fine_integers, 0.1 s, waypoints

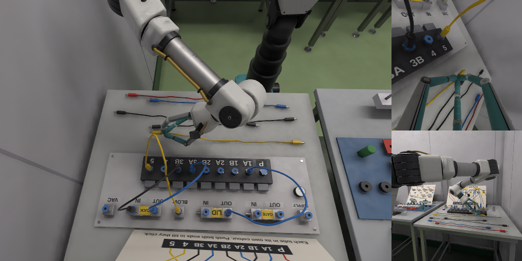R 477 -472 50, -6 -73 -69, -89 -27 36, 0, tips 0 -5 200, 3 3 200, -4 5 201. Base. Camera 762 -381 654, -43 0 -90, 3 100 -1
47694,-47221,4955,20064,-12749,4768,0,0,-472,19964,310,316,20004,-360,461,20057,0,0,0

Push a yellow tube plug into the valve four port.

47498,-47499,7202,20249,-14964,4666,699,0,664,19544,-1006,-583,19398,1025,-552,19430,0,33,1
